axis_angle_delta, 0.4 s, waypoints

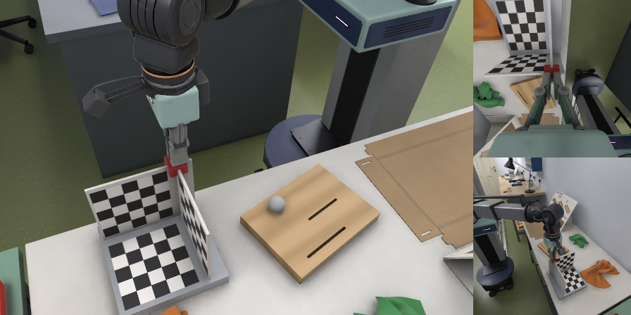R 697 483 175, 1 0 -100, 0 -100 0, 5. Camera 799 894 615, -30 -61 -73, -91 41 3

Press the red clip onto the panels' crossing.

position: 0.0 0.0 0.0; gripper: 2.7
